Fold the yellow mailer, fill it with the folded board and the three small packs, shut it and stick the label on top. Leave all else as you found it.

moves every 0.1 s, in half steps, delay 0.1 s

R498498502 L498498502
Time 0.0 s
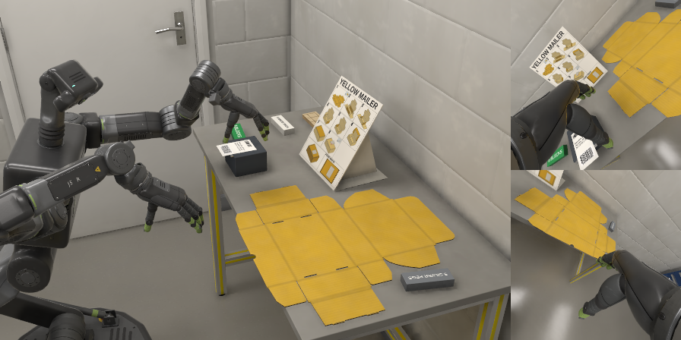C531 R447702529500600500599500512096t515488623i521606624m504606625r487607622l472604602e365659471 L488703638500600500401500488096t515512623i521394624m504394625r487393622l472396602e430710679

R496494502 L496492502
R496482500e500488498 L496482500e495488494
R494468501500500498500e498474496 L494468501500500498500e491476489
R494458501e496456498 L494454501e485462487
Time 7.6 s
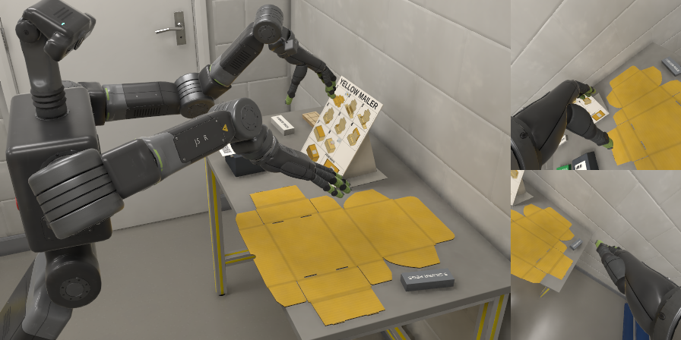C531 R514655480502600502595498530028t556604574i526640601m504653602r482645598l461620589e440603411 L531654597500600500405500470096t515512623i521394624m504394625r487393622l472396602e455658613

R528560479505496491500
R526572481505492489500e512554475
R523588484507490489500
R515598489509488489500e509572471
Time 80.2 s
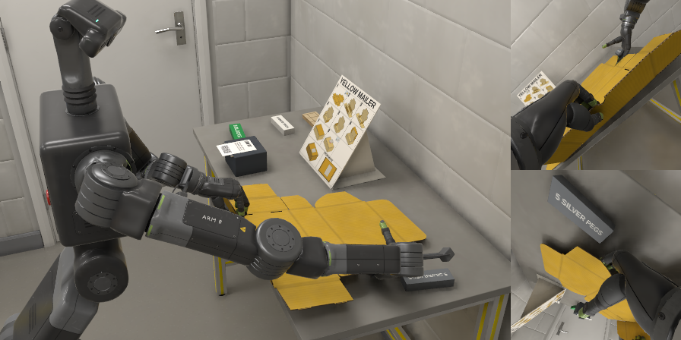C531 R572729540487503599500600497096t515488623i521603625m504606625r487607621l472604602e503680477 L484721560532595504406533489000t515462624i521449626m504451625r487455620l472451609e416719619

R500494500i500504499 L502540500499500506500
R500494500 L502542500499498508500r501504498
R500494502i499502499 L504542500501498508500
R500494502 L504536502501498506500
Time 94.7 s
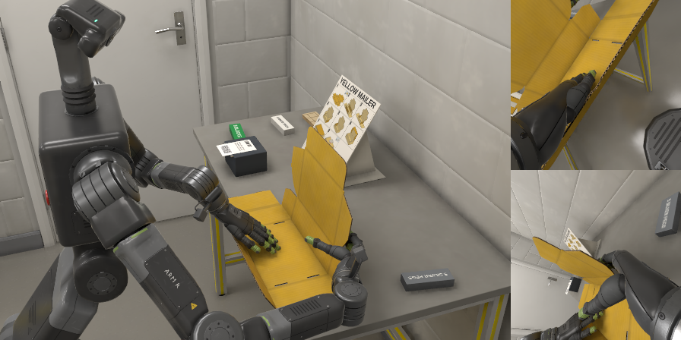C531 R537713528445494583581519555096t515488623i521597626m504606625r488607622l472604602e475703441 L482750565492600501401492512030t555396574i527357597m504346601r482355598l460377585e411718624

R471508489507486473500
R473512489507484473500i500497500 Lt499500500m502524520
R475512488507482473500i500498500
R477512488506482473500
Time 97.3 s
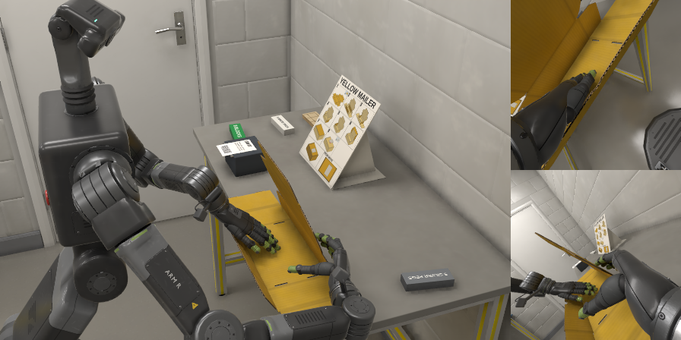C531 R525719521425516565561478576096t515488623i521598626m504606625r488607622l472604602e476706447 L482750565492600501401492512030t556396574i527357597m504346602r482355598l460377585e411718624

R492514497498482480500i499498500
R492512499498482480500
R492512499498482478500i499500500
R492510499496484478500
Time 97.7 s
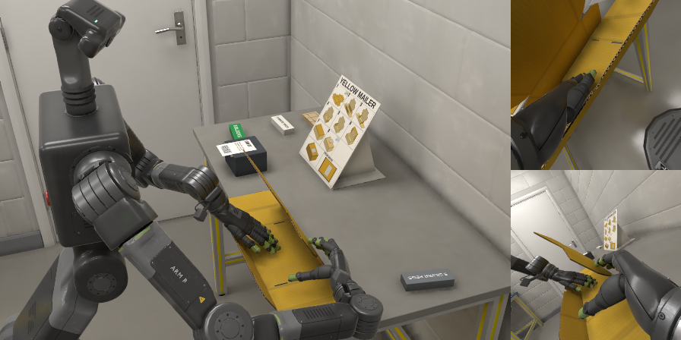C531 R523722519421526555548470582096t515488623i521596626m504606625r488607622l472604602e480704449 L482750565492600501401492512030t556396574i527357597m504346602r482355598l460377585e411718624

R492510499496484480500i500499500
R494510497494484478500
R494510499494484478500
R494510499494484478500i500497501
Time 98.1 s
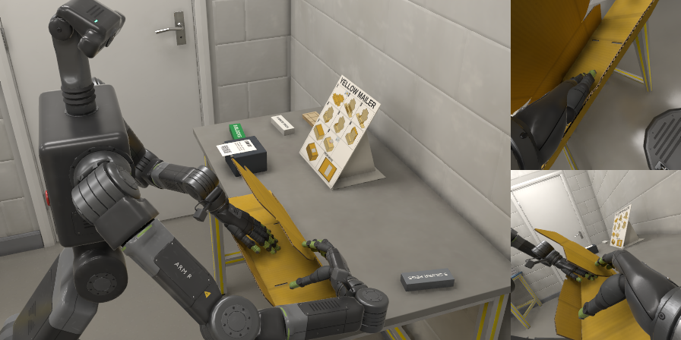C531 R522725518420539546533466588096t515488623i521597626m504606625r488607622l472604602e483702451 L482750565492600501401492512030t556396574i527357597m504347602r482355598l460377585e411718624

R494510501496482480500
R494510501494484480500i499497501
R492510501494486478500i499499500
R492510501494488476500i499500500
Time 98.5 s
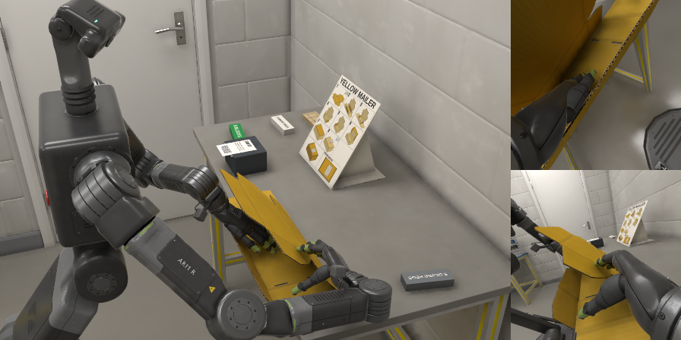C531 R521728517422552535518465592096t515488623i521596627m504606625r488607622l472604602e486700453 L482750565492600501401492512030t556396574i527357597m504347602r482355598l460377585e411718624

R492510501494488476500i499501499
R492510501494490478500
R492510503494490482500i499500500
R492508503495492486500
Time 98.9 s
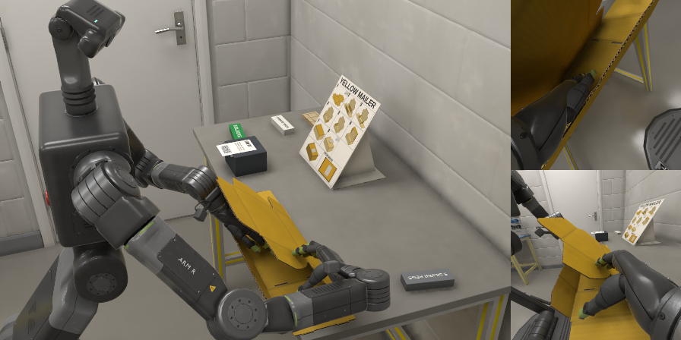C531 R520730517429565528506466594096t515488623i521598626m504606625r488607622l472604602e486699452 L482750565492600501401492512030t556396574i527357597m504347602r482355598l460377585e411718624

R494506505495494492500i499498501
Ri499496501
Ri499496501
hold
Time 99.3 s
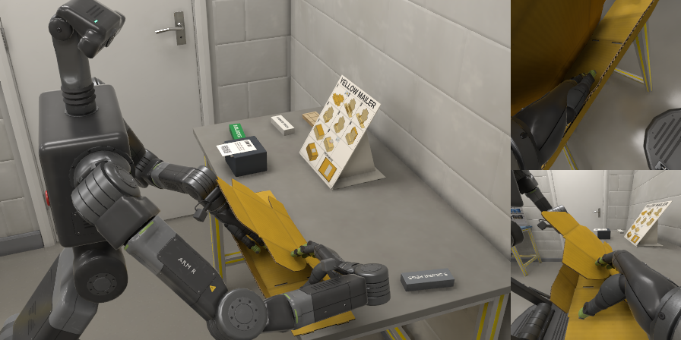C531 R520730516432569525500467594096t515488623i521599626m504606625r488607622l472604602e486698451 L482750564492600501401492512030t556396574i527357597m504347602r482355598l460377585e411718624

hold
Lm502524520
Ri499497500
Lm502523520
hold
Ri499494502
hold
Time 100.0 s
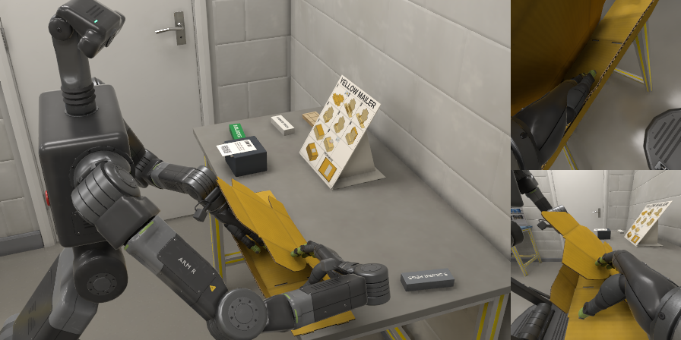C531 R519730517432569525500467594096t515488623i521599626m504606625r488607622l472604602e486698451 L482750564492600501401492512030t556396574i527357597m504346602r482355598l460377585e411718624

hold
Ri499496500
Ri499497500
Ri499498500
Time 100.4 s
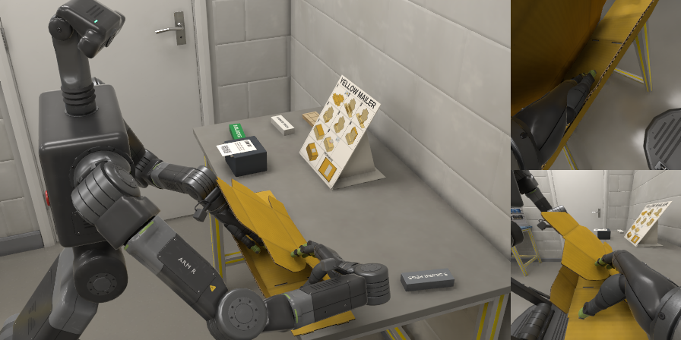C531 R519730517432569525500467594096t515488623i521598626m504606625r488607622l472604602e486698451 L482750564492600501401492512030t556396574i527357597m504346602r482355598l460377585e411718624

hold
R494506503
Ri499497501
Ri500496501
Ri500495501 Lm502523519
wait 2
Ri499494501 Lm502524519
hold
Ri499493502
hold
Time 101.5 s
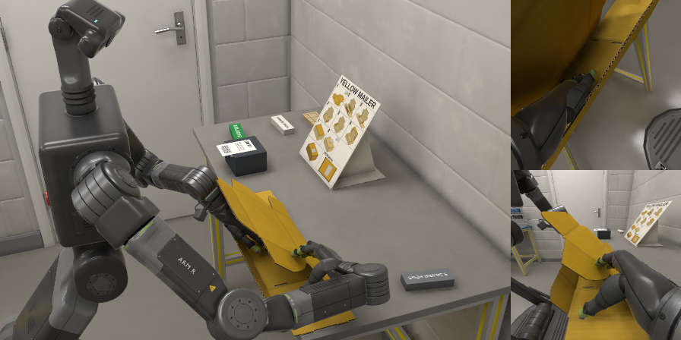C531 R519730517432569525500467594096t515488623i521598626m504606625r488607622l472604602e486698451 L482750564492600501401492512029t556396574i527357597m504347602r482355598l460377585e411718624

Ri500494501 Lm502524520
Ri500495501
Ri500496500
Ri500497500
Lm502524520
Ri499496501
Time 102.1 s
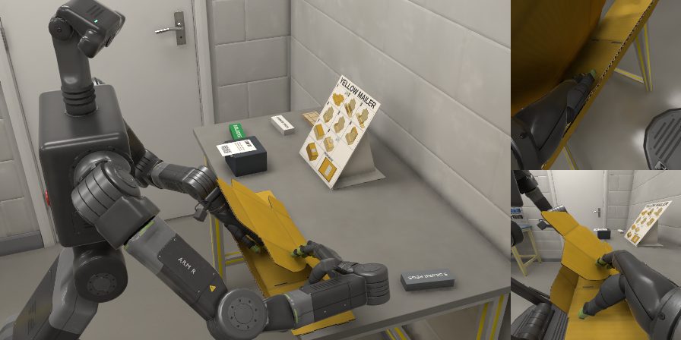C531 R519730517432569525500467594096t515488623i521598626m504606625r488607622l472604602e486698451 L482750564492600501401492512030t556396574i527357597m504346601r482355598l460377585e411718624

hold
Ri499494501
Ri499494501
hold
Ri500493502
Lm502524521
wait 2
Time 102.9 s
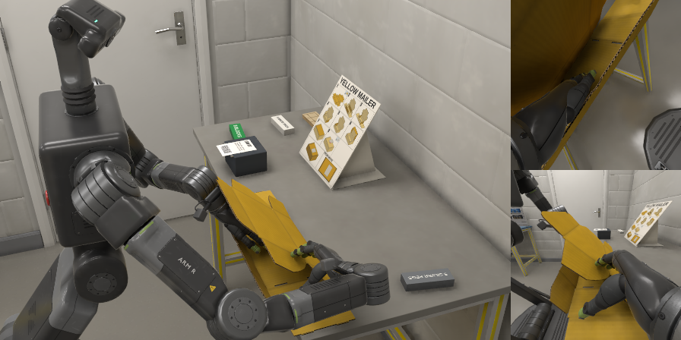C531 R519730517432569525500467594096t515488623i521598626m504606625r488607622l472604602e486698451 L482750564492600501401492512030t556396574i527357597m504346602r482355598l460377585e411718624

Ri499494501
Ri499495501
hold
Ri500496501
Lm502524520
Ri500497500
Lm502524519
Ri499498500
Ri499495501 Lm502522518
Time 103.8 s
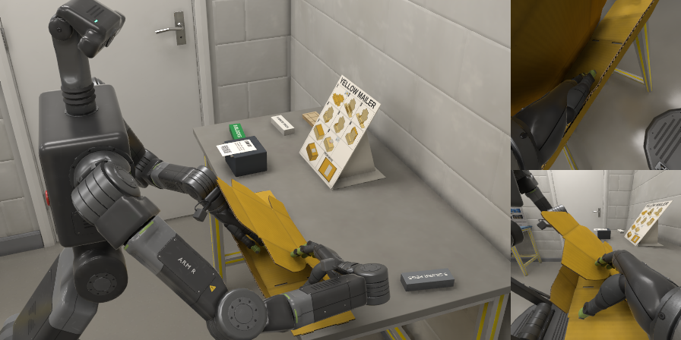C531 R519730517432569525500467594096t515488623i521598626m504606625r488607622l472604602e486698451 L482750564492600501401492512029t556396574i527357597m504347602r482355598l460377585e411718624

Ri499494502 Lm502523519
hold
Ri500496501
hold
Ri500497500
Ri500498500
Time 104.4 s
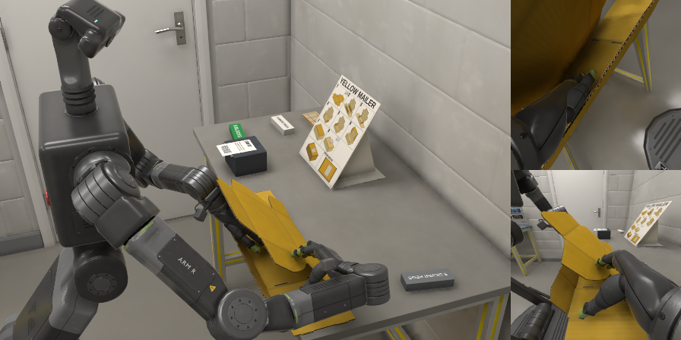C531 R519730517432569525500467594096t515488623i521598626m504606625r488607622l472604602e486698451 L482750564492600501401492512029t556396574i527357597m504347602r482355598l460377585e411718624

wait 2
Ri500497501
Ri499496501
hold
Ri499495501
Ri500494501
hold
Ri500494502
Ri500495501
hold
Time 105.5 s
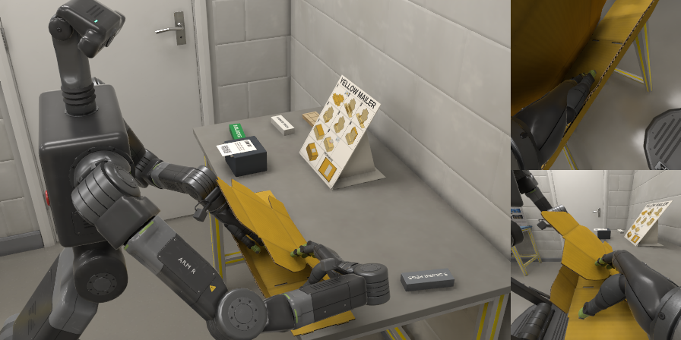C531 R519730517432569525500467594096t515488623i521598626m504606625r488607622l472604602e486698451 L482750564492600501401492512029t556396574i527357597m504347602r482355598l460377585e411718624

hold
Ri499495501 Lm503523519
Ri499493502
hold
Ri500494501
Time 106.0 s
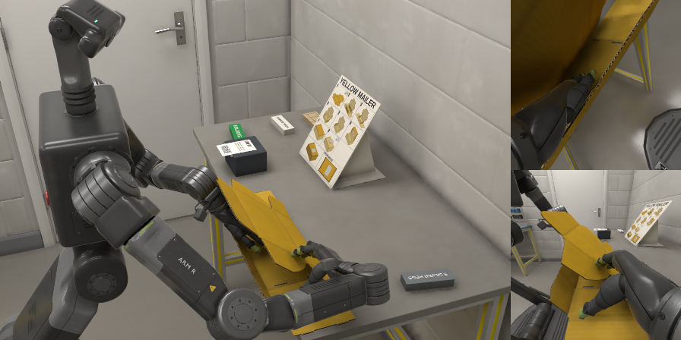C531 R519730517432569525500467594096t515488623i521598626m504606625r488607622l472604602e486698451 L482750564492600501401492512029t556396574i527357597m504347602r482355598l460377585e411718624

Ri500495501
Ri500496500
Lm502523519
Ri499497501
Ri499496501
Ri499495501
